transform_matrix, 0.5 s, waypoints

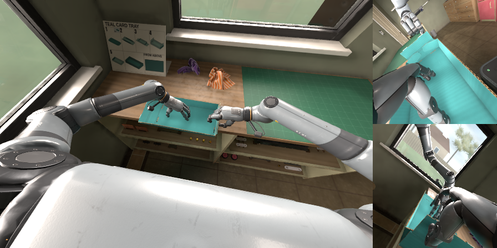R 442 -72 899, 2 50 -87, 3 87 50, 29, tips 18 15 108, 27 77 109, 6 44 75, -13 40 67. L 500 130 817, -1 -3 -100, -4 100 -3, 96, tips 17 11 121, 29 -106 123, 6 -107 125, -18 -107 121. Base. Head 10 60. Camera 111 10 1424, 49 9 -86, 17 -98 0
right matrix: -1.000 0.027 0.017 0.442 0.031 0.866 0.499 -0.072 -0.001 0.499 -0.866 0.899; gripper: 0.029; thumb: 0.018 0.015 0.108; index: 0.027 0.077 0.109; middle: 0.006 0.044 0.075; ring: -0.013 0.040 0.067
left matrix: -0.999 -0.044 -0.008 0.500 -0.044 0.998 -0.033 0.130 0.009 -0.033 -0.999 0.817; gripper: 0.096; thumb: 0.017 0.011 0.121; index: 0.029 -0.106 0.123; middle: 0.006 -0.107 0.125; ring: -0.018 -0.107 0.121
base: 0.000 0.000 0.000
head: 0.175 1.048

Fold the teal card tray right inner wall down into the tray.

right matrix: -1.000 0.028 0.013 0.447 0.031 0.866 0.499 -0.060 0.003 0.499 -0.867 0.898; thumb: 0.017 0.015 0.108
left matrix: -0.999 -0.036 -0.039 0.495 -0.036 0.999 -0.008 0.136 0.040 -0.007 -0.999 0.796; gripper: 0.086; thumb: 0.017 0.008 0.122; middle: 0.006 -0.096 0.127
head: 0.172 1.046
